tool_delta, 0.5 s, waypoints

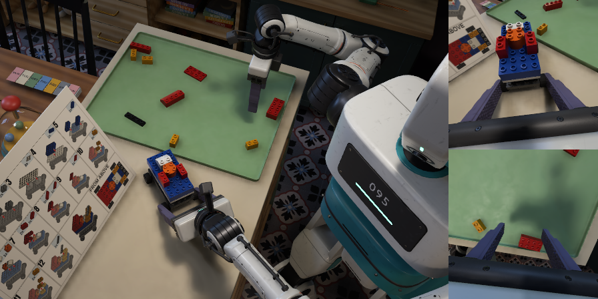R 146 1031 930, -1 100 0, 29 0 96, 80. L -48 1091 627, -39 64 66, 86 0 51, 89. Base. Camera 1110, 4 81 59, 100 -5 0

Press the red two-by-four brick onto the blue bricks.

R447532512500499516500 L501500500500500500490 B499500500
